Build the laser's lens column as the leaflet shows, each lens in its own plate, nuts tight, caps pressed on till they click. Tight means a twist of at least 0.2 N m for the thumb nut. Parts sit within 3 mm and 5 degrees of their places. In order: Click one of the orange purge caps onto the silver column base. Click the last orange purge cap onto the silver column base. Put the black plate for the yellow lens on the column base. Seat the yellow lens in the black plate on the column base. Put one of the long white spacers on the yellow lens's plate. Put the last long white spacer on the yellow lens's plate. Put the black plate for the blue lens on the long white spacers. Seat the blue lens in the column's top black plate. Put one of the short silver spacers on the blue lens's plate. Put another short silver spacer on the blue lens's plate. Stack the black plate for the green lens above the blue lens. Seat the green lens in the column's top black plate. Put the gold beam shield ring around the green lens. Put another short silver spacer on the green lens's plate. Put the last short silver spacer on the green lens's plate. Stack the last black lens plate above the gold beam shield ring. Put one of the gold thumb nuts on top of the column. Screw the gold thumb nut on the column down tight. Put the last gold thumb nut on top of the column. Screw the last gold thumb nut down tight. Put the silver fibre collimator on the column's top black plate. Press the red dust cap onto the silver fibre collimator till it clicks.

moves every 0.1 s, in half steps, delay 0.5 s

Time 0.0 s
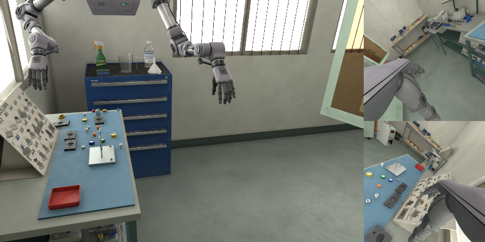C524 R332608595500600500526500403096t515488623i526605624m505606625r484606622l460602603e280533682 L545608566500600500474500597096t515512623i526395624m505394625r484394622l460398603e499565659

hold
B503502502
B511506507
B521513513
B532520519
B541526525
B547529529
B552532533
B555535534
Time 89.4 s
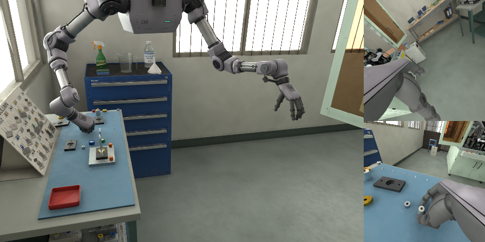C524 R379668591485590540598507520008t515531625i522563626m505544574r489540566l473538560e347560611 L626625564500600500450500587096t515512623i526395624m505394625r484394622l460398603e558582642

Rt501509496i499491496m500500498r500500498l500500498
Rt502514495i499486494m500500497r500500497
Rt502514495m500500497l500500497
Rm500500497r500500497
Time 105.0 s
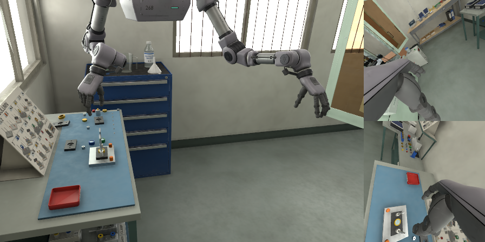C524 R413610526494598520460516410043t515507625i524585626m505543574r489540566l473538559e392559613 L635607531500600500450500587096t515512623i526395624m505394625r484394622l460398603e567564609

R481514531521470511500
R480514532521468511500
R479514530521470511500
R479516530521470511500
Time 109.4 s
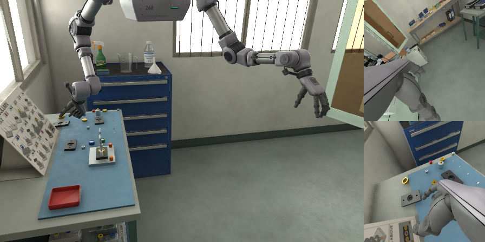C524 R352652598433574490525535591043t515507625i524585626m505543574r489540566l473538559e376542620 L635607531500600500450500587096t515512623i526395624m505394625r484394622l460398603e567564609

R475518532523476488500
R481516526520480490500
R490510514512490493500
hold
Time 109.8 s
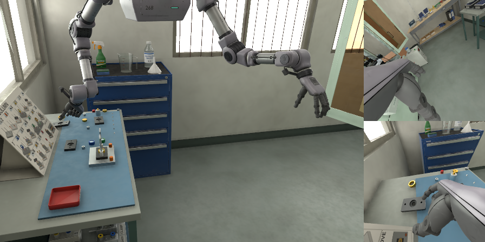C524 R347656604441581493512517598043t515507625i524585626m505543574r489540566l473538559e376544618 L635607531500600500450500587096t515512623i526395624m505394625r484394622l460398603e567564609

R500498500500500500500
R500500500
hold
R500500500
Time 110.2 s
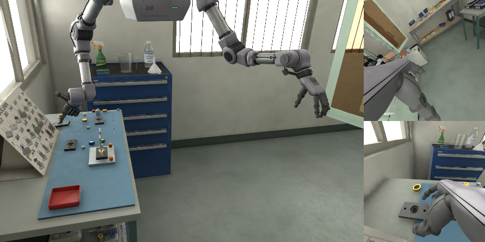C524 R344660610449586496499503600043t515507625i524585626m505543574r489540566l473538559e378546617 L635607531500600500450500587096t515512623i526395624m505394625r484394622l460398603e567564609

hold
hold
R489520509
R481540519
R483546518
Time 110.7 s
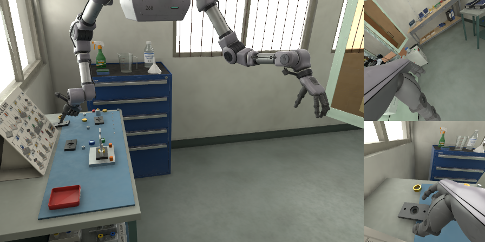C524 R344660610449586496499503600043t515507625i524585626m505543574r489540566l473538559e378546617 L635607531500600500450500587096t515512623i526395624m505394625r484394622l460398603e567564609

R490540511
R494524506
R498510501
hold
hold
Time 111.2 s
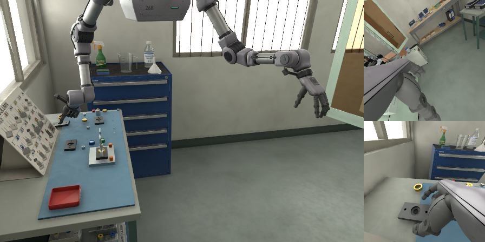C524 R341666613449586496499503600043t515507625i524585626m505543574r489540566l473538559e381551614 L635607531500600500450500587096t515512623i526395624m505394625r484394622l460398603e567564609

Rt500502500i500498500
Rt500505500i499495500
hold
Ri499495500
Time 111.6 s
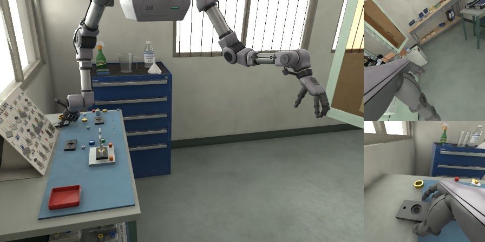C524 R340669613449586496499503600043t515507625i524585626m505543574r489540566l473538559e383554612 L635607531500600500450500587096t515512623i526395624m505394625r484394622l460398603e567564609

Rt500502500i499495500
Rt500502500i499495500
Rt500502500i499495500
Rt500503500i499495500
Rt500504500i500500499
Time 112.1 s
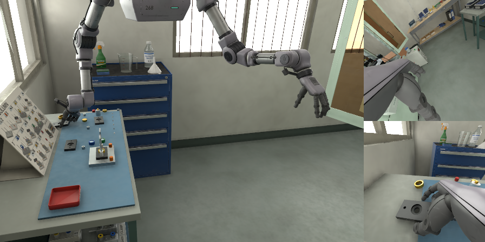C524 R340669613449586496499503600036t515511625i524581626m505543574r489540566l473538559e383554612 L635607531500600500450500587096t515512623i526395624m505394625r484394622l460398603e567564609

Rt500501500i500499500
Rt501511499i499489498m500500499r500500499l500500499
Rt501521497i498477495m500500497r500500497l500500497
Rt502529494i497471491
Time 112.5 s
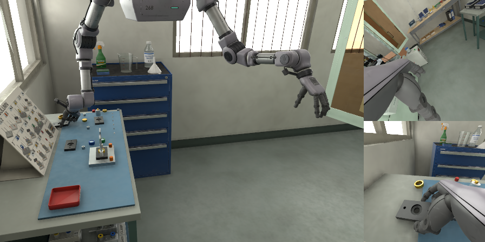C524 R340669613449586496499503600031t515513625i523576625m505543574r489540566l473538559e383554612 L635607531500600500450500587096t515512623i526395624m505394625r484394622l460398603e567564609

Rm500500497r500500497
Rt504531493i498471491m500500497r500500497l500500498
Rm500500497l500500498
Rm500500497r500500497l500500498
R501498502i498471490m500500497r500501497l500500498
R501488502
R503474498500502500500m500500497r500501498l500501498
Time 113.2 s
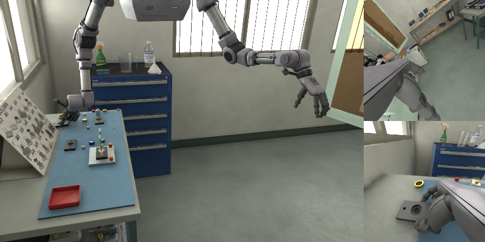C524 R340669613449586496499503600028t513515624i523573625m505544571r489540562l473538557e383554612 L635607531500600500450500587096t515512623i526395624m505394625r484394622l460398603e567564609

R512452481500514504500
R528434461500528507500t507530493m500500497r500501498l500501498
R549438439501534506500
R564450425501534506500
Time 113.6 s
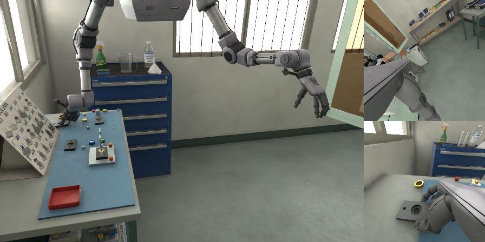C524 R340669613449586496499504600028t513515624i523573626m505544567r488541558l473538554e382553613 L635607531500600500450500587096t515512623i526395624m505394625r484394622l460398603e567564609

R573458414501536506500m500501499l500501499
R573460414503538508500
R572460412503538508500
R572460412503536508500
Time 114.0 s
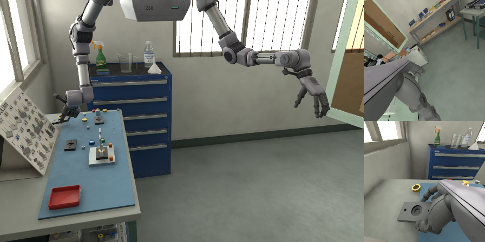C524 R344658608446584503512504599028t513515624i523573626m505544564r488542556l473539552e374546614 L635607531500600500450500587096t515512623i526395624m505394625r484394622l460398603e567564609

R572464415503536508500
R572466412501538506500
R571466413501538506500
R570468412504538507500
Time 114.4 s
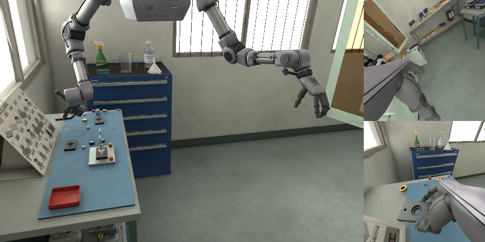C524 R361648590445581520539504592029t513515624i523573626m505545563r488542556l472540551e369547604 L635607531500600500450500587096t515512623i526395624m505394625r484394622l460398603e567564609

R572472412506538506500
R575474408505538504500
R573476409505538504500
R573478409507538503500
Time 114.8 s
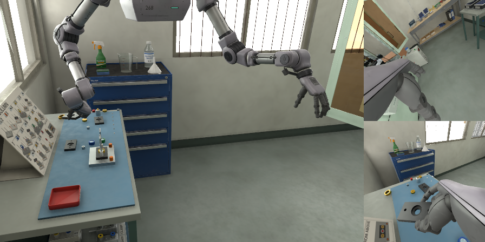C524 R376640572448578534562506579029t513515624i523573626m505545563r488542556l472540551e365550590 L635607531500600500450500587096t515512623i526395624m505394625r484394622l460398603e567564609

R573480409508540505500
R572480412506538506500t507530493r500501500l500501500
R572482412505538504500
R567486415505538504500
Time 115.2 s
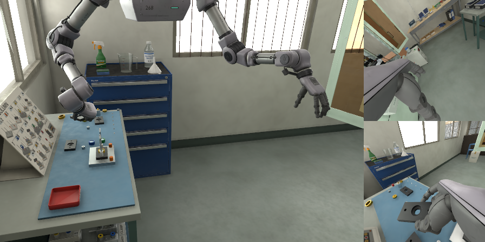C524 R390635557455575548578506563029t513515624i523573626m505545563r488542556l472540551e366554574 L635607531500600500450500587096t515512623i526395624m505394625r484394622l460398603e567564609

R551510435505536504500
R533534458505532504500
R515536483501520502500
R504522495
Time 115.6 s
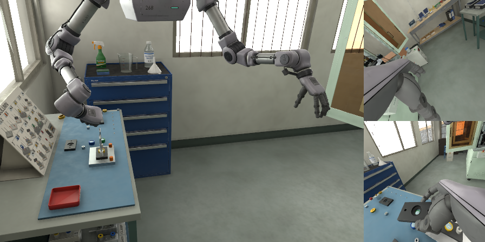C524 R408630536470571564593507536029t515515625i523573626m505545563r488543556l472540551e373559560 L635607531500600500450500587096t515512623i526395624m505394625r484394622l460398603e567564609

hold
R500504500
hold
hold
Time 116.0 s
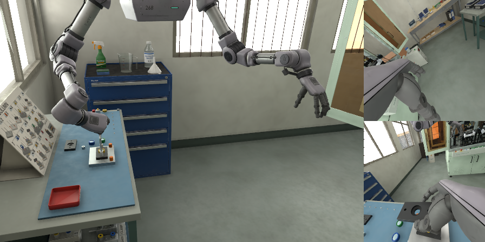C524 R416633527483568571598509516029t515515625i523573626m505545563r488543556l472541551e380563554 L635607531500600500450500587096t515512623i526395624m505394625r484394622l460398603e567564609

hold
R499500498503500501500
R499502498504498500500
R501506497
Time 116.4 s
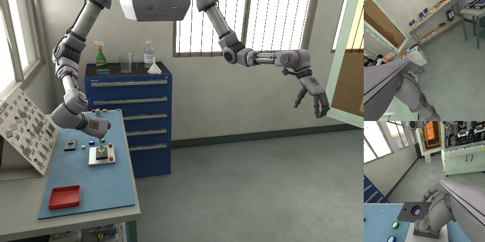C524 R416635527484569571599509514029t515515625i523573626m505545563r488543556l472541551e380564554 L635607531500600500450500587096t515512623i526395624m505394625r484394622l460398603e567564609

R499510498
R499510498502500499500
R502510499
R500510500
R500510500
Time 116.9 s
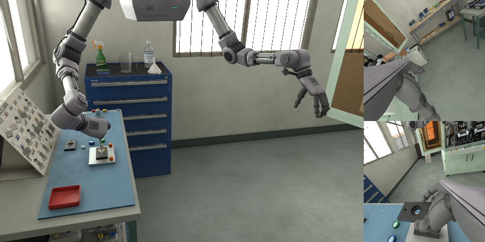C524 R416636526483567572598508515029t515515625i523573626m505545563r488543556l472541551e382564553 L635607531500600500450500587096t515512623i526395624m505394625r484394622l460398603e567564609

R499510498
R499510498
R500508500
R500508500
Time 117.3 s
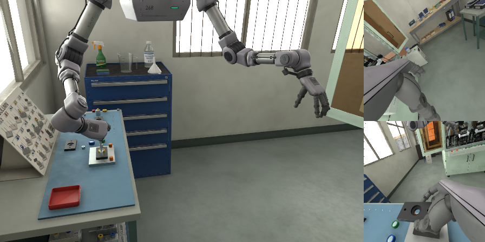C524 R416638526484567572599507516029t515515625i523573626m505545563r488543556l472541551e384566552 L635607531500600500450500587096t515512623i526395624m505394625r484394622l460398603e567564609

R500510500
R500510500
R500510500t504530492
R500512500
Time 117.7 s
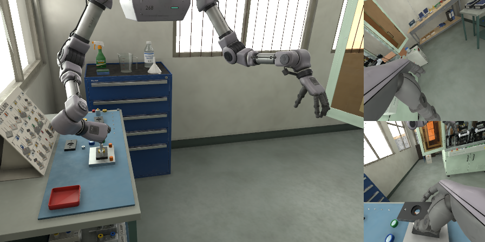C524 R416640526483567572599508516029t515515625i523573626m505545563r488543556l472541551e386566552 L635607531500600500450500587096t515512623i526395624m505394625r484394622l460398603e567564609

R498498501t501530493
hold
hold
hold
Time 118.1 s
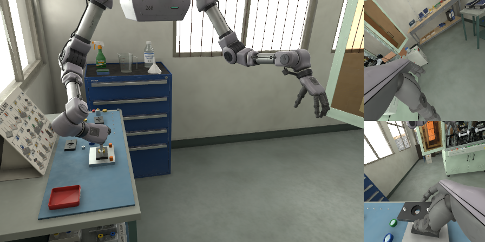C524 R416642526484567572599507516029t517515625i523573626m505545562r488543556l472541551e388567552 L635607531500600500450500587096t515512623i526395624m505394625r484394622l460398603e567564609

hold
hold
R500500500
R500504500
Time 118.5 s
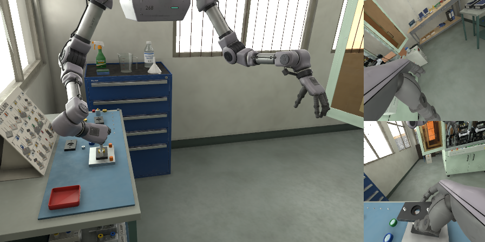C524 R416642526484567572599508515029t514515624i523573626m505545562r488543556l472541551e387567552 L635607531500600500450500587096t515512623i526395624m505394625r484394622l460398603e567564609

R499508498
R499510498
hold
R500502500
hold
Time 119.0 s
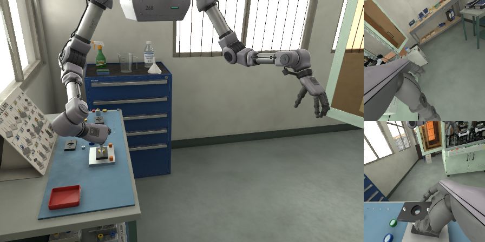C524 R416642526484567572599508515029t514515624i523573626m505545563r488543556l472541551e387567552 L635607531500600500450500587096t515512623i526395624m505394625r484394622l460398603e567564609

hold
R499528498
R499554498
R500562500
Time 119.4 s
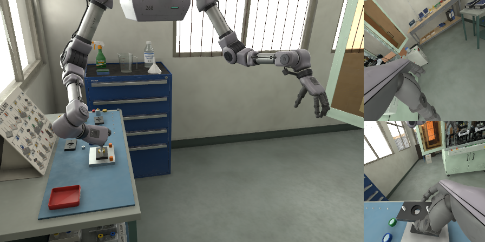C524 R416643526484567572599508515029t514515624i523573626m505545563r488543556l472541551e389568551 L635607531500600500450500587096t515512623i526395624m505394625r484394622l460398603e567564609

R500556500
R499534498
R499512498
hold
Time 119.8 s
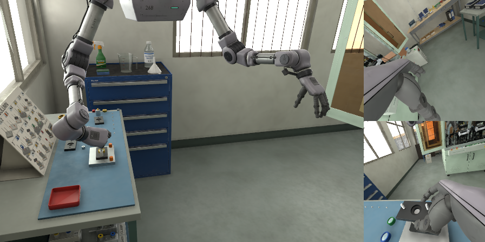C524 R416649526484567573599507515029t514515624i523573626m505545563r488543556l472541551e394569549 L635607531500600500450500587096t515512623i526395624m505394625r484394622l460398603e567564609

hold
Rt503516498i499485497
Rt500501500i500499500
Rt500499500i500501500
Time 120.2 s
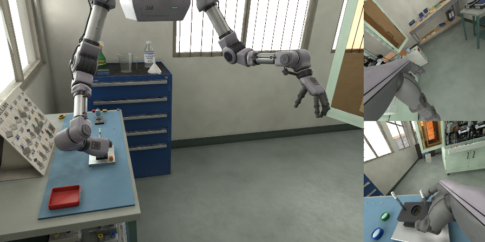C524 R416657526484567573599507515029t514515624i523573626m505545563r488543556l472541551e402570543 L635607531500600500450500587096t515512623i526395624m505394625r484394622l460398603e567564609

hold
R500500500t500499500i500500499
Ri500501500
Rt500496500i500504500m500500501
